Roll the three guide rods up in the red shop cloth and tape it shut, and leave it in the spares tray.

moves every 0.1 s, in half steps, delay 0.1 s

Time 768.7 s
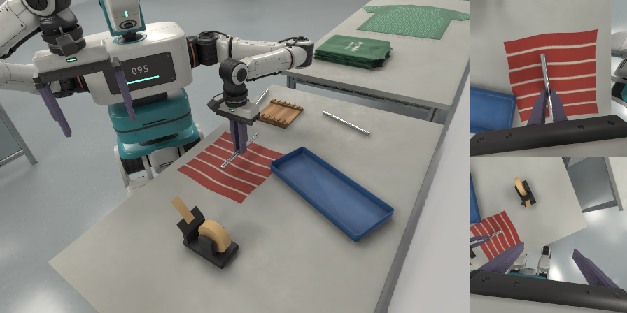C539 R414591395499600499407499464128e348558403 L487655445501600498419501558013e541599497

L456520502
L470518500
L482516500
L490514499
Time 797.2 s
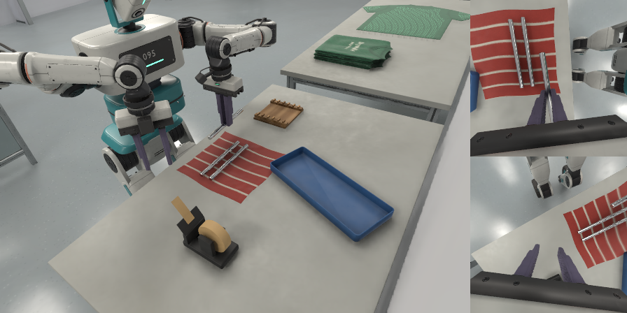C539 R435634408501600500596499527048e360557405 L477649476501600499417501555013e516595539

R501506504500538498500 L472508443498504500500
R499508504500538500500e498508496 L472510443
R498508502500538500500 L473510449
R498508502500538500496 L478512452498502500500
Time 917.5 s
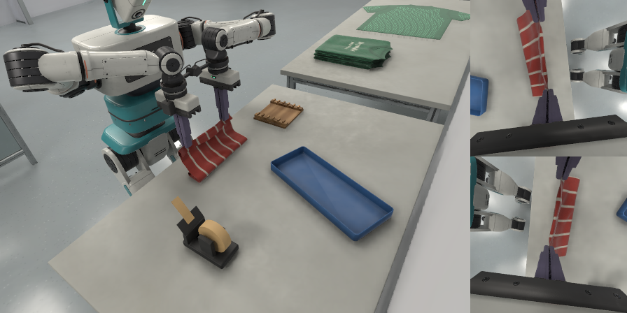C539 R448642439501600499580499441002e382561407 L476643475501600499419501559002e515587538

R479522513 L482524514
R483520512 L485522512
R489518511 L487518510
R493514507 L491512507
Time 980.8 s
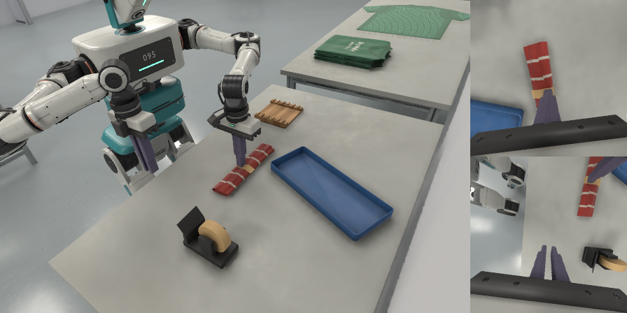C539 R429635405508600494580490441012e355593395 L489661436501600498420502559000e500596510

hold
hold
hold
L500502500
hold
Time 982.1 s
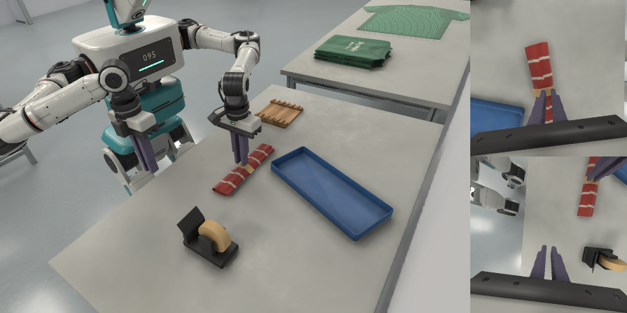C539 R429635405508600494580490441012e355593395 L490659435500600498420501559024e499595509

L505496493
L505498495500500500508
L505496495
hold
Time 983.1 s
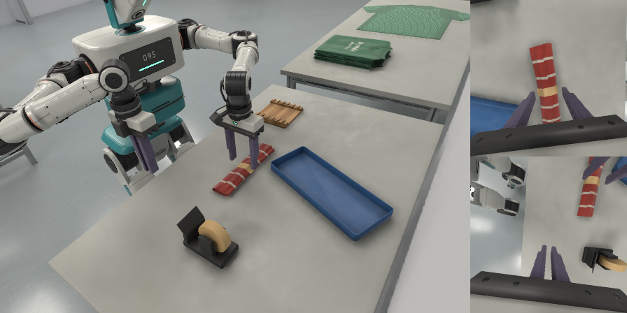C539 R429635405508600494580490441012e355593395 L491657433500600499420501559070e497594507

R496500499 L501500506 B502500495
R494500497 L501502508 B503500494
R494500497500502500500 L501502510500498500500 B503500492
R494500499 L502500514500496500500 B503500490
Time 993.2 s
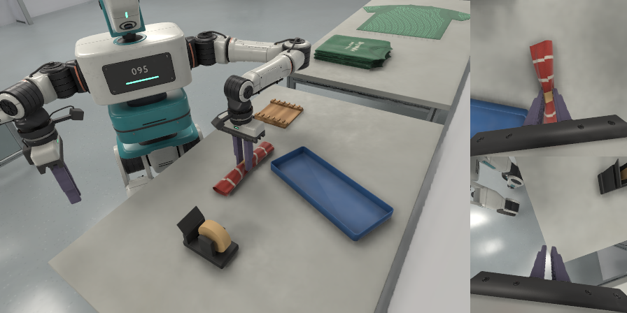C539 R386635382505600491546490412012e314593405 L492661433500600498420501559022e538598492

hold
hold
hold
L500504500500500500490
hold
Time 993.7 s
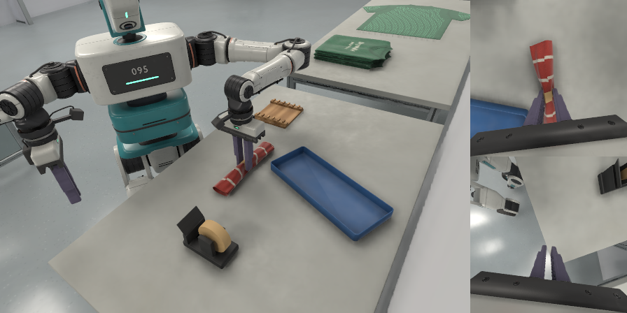C539 R386635382505600491546490412012e314593405 L492661433500600498420501560020e538598492

L502504500502500500490
L502504500502500500490
L502504500500500498491
L502502500500500498491
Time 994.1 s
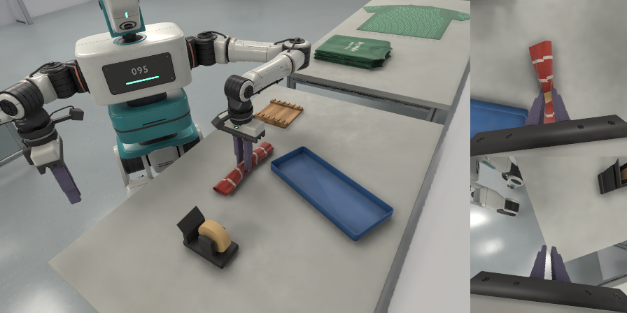C539 R386635382505600491546490412012e314593405 L492661433500600498420501560018e538598492

L502502500500500500491
hold
hold
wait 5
L500500500
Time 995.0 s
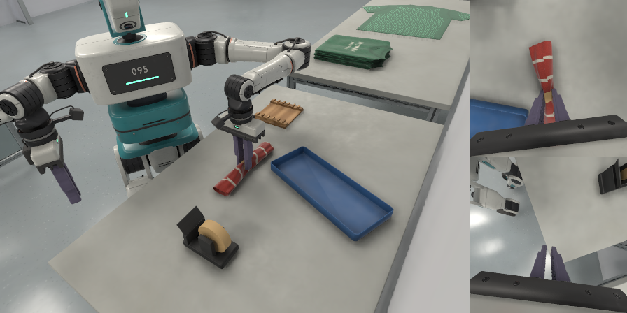C539 R386635381505600491546490412012e314593405 L492661433500600498420501560018e538598492

L502498500
L502496500
L502494500
L500490500
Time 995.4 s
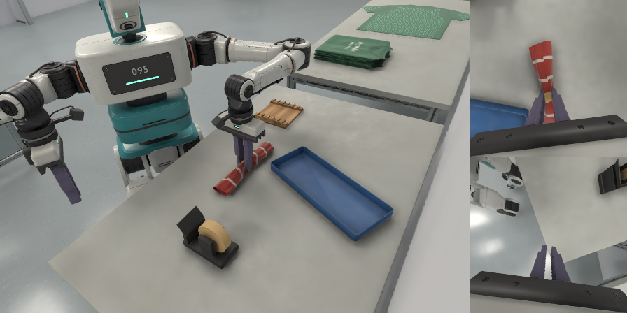C539 R386635381505600492546490412012e314593405 L492661433500600498420501560018e538598492

L500488500
L500488500
L500488500
L500488500
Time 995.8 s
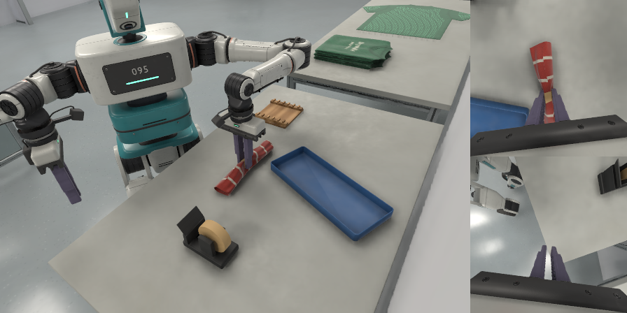C539 R386635381505600492546490412012e314593405 L492659433500600498420501560018e538597492

L500484500
hold
hold
hold
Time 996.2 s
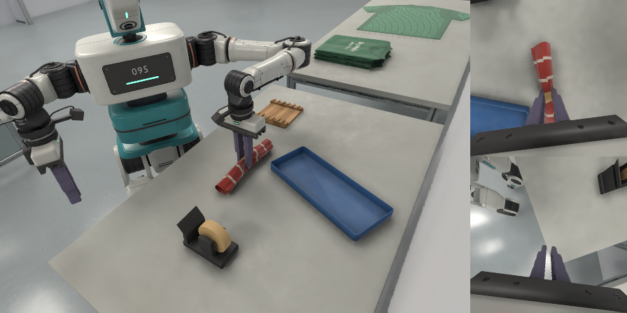C539 R386635381505600491546490412012e314593405 L492658433500600498420501560018e538596492

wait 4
L498494500
L498492500
L498488500
L498488500
L500486500
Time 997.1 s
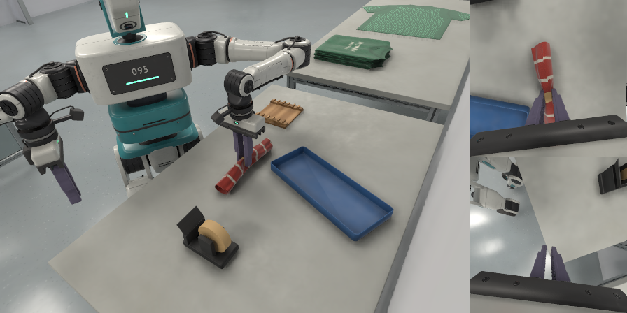C539 R386635381505600492546490412012e314593405 L492657433500600498420501560018e538596492

L500484500
L500480500
L502478500500498498500
L504478498
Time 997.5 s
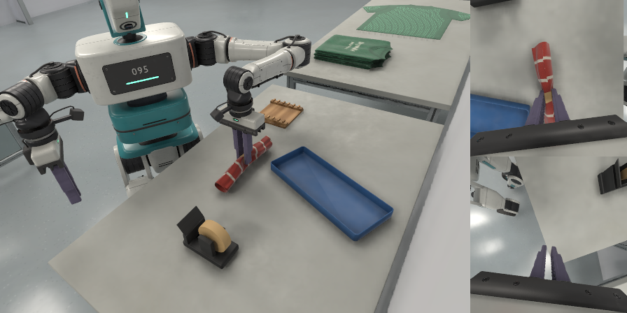C539 R386635381505600492546490412012e314593405 L492654433500600498420501560018e538595492

L504478498500498500500
L506480499500496500500
L508480497500494500500
L511482494500490500500
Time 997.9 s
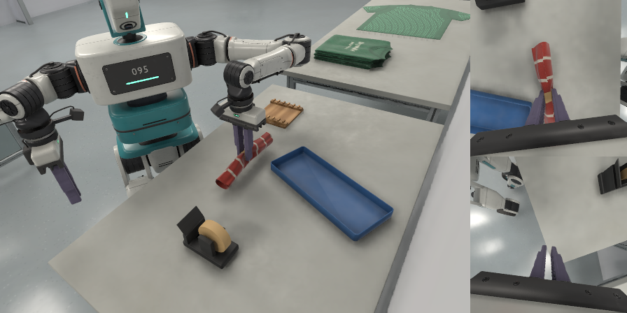C539 R386635381505600492546490412012e314593405 L493651433501600498419501558018e538594492

L515484492500488500500
L519486491500486500500
L521488491500484498500
L525490489500482498500
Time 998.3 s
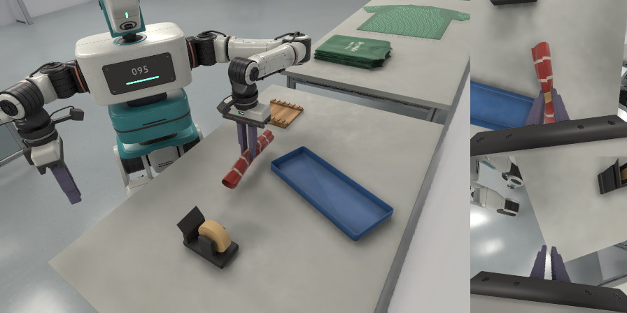C539 R386635381505600492546490412012e314593405 L496648431500600499414501551018e538593492

L528492486500480500500
L530494486500476500500
L530494486500476500500
L530496486500476498500
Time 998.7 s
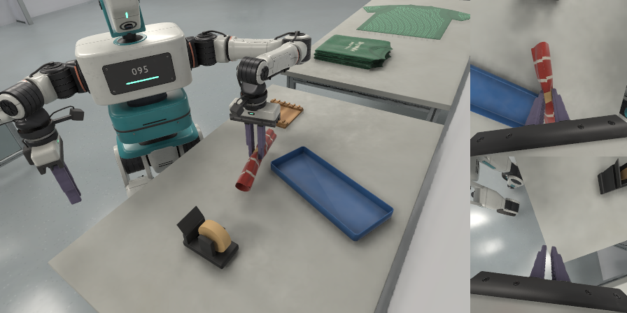C539 R386635381505600491546490412012e314593405 L502647428501600499407501537018e538593492

L532496486498476498500
L532496486498478498500
L532494486500478500500
L530494486500476500500
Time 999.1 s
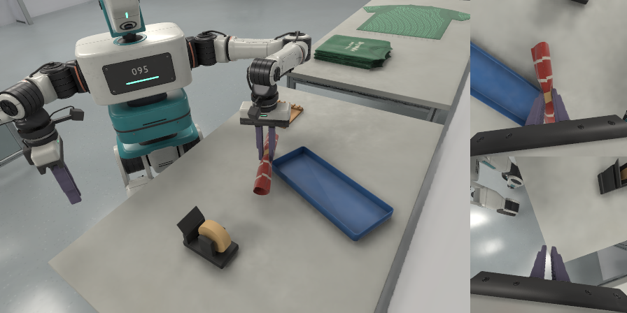C539 R386635381505600491546490412012e314593405 L509648425501600498402502520018e538593493

L530494484500476500500
L530494484500476498500
L532494484500478498500
L532494484498478498500
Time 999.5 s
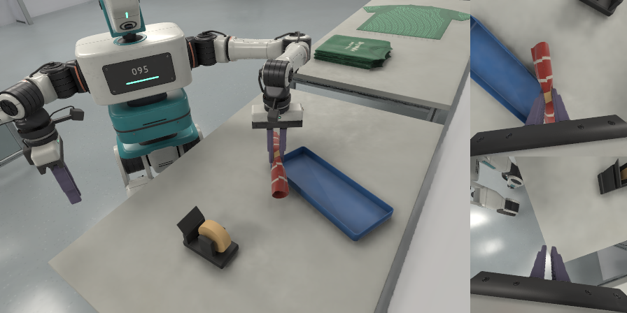C539 R386635381505600491546490412012e314593405 L516647422501600499400501502018e538593492

L534494485498478500500
L534494485500480500500
L534494485500480500500
L536494485500480498500
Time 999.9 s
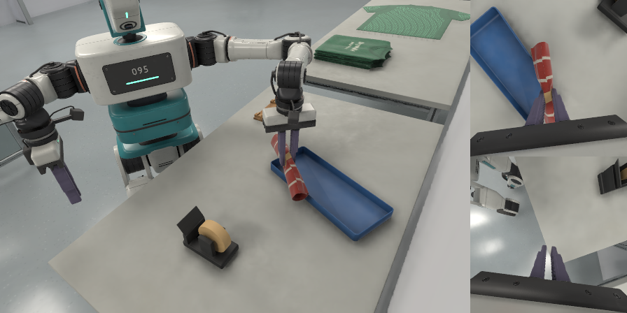C539 R386635381505600491546490412012e314593405 L523647418501600499401501486018e538593491

L538494485500480498500
L538496483500480498500
L536496483498480500500
L536496483498480500500
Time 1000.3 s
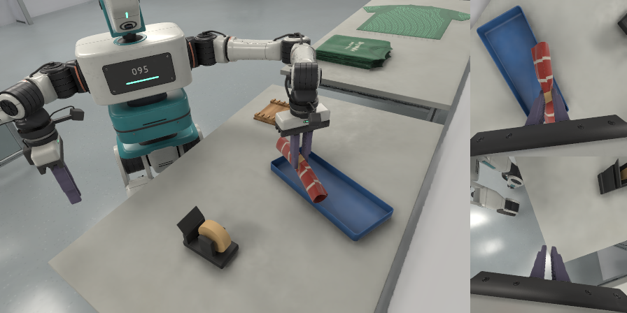C539 R386635381505600491546490412012e314593405 L532647415502600500404502471018e537593488

L536496483500480498500
L534498483500482498500
L534498485500484498500
L530498486500486500500
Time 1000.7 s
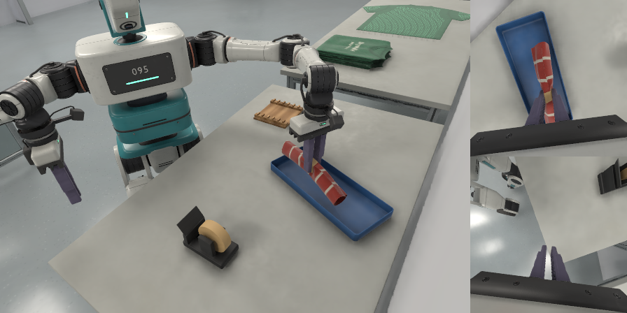C539 R386635381505600491546490412012e314593405 L540648411502600500410502457018e535593485

L526498485498486500500
L520498485498488498500
L517500492500492498500
L511498494500494498500
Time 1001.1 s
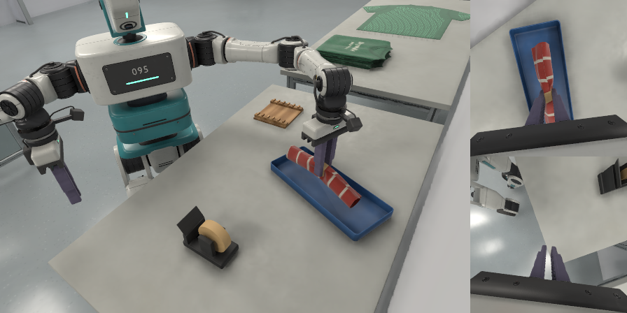C539 R386635381505600491546490412012e314593405 L546649408502600500415501448018e533593481

L507498495
L505496495500498500500
hold
hold
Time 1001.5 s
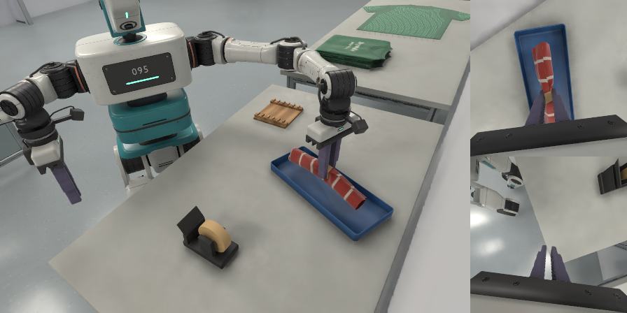C539 R386635381505600491546490412012e314593405 L548649407502600500416502445018e532593479

hold
L500494500
L500496500
L500502500
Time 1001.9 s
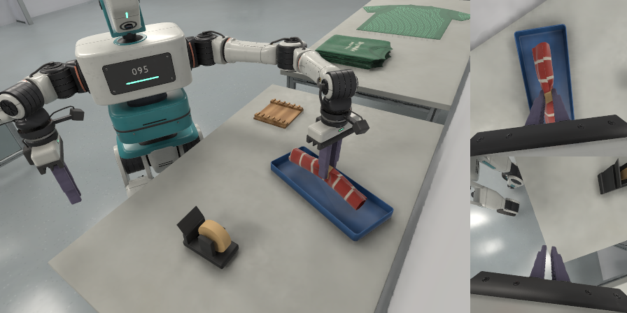C539 R386635381505600492546490412012e314593405 L548649406502600500416502445018e532593479

L502510498
L504514498
L502516498
L502514498
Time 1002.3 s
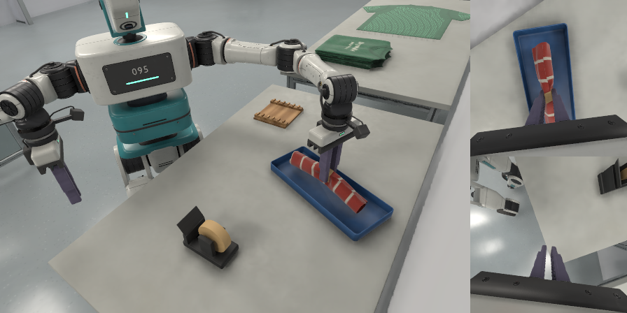C539 R386635381505600492546490412012e314593405 L549653406502600500416502445018e532594479

L502512498
L500504498
L500498500
hold
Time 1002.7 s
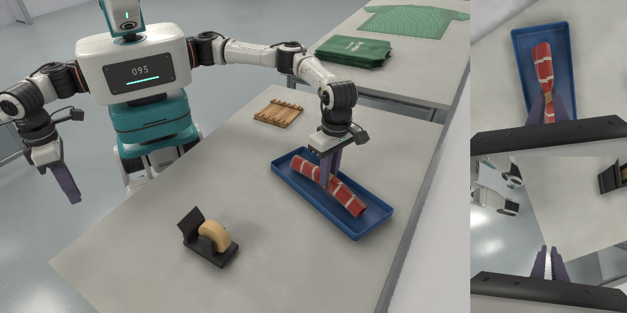C539 R386635381505600492546490412012e314593405 L549656405502600500416502445018e532595478

hold
hold
hold
L498494502
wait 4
L498498500
L498500500
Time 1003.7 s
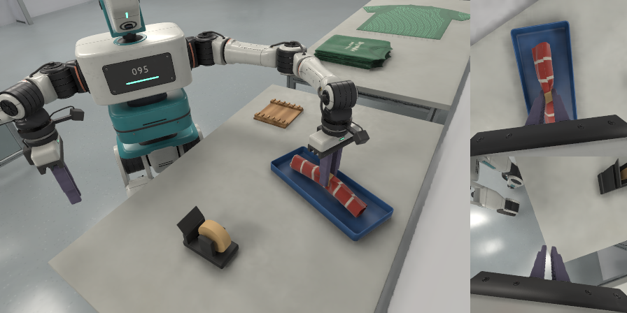C539 R386635381505600492546490412012e314593405 L549656406502600500416502445018e532595478

L500500500
L500500500
L500502500
L498502500
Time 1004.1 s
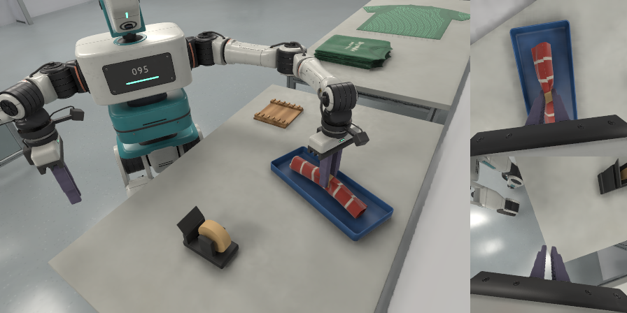C539 R386635381505600492546490412012e314593405 L549657406502600500416502445018e532596478

L498502500
L500502500
L500502500
L500500500
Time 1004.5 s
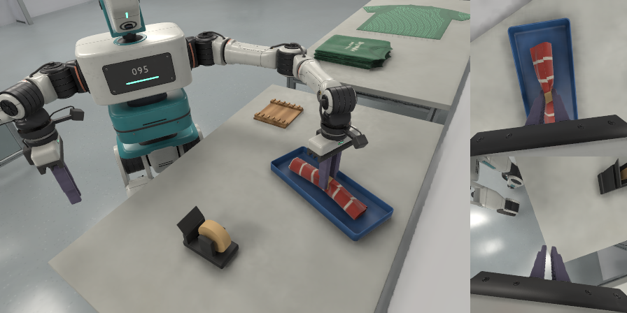C539 R386635381505600492546490412012e314593405 L549659406502600500416502445018e532597478

L498500500
L500502500
L500502500500500502500
L498504500e500496500
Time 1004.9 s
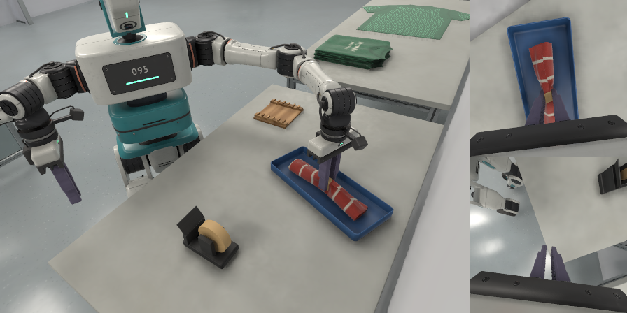C539 R386635381505600491546490412012e314593405 L549660405502600500416501445018e532597478

L500496500500500500500
hold
hold
hold
